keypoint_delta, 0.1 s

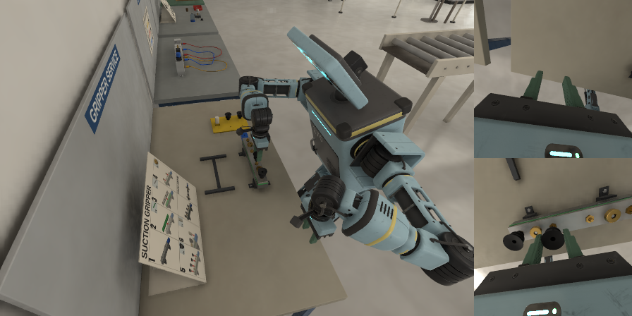R 100 742 768, 0 100 0, -21 0 98, 40. L 236 689 360, 0 100 0, -24 0 97, 40. Base. Camera 877, 1 70 71, 100 -1 0

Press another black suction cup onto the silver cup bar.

R499502500498499510502499491 L500500500 B500500500
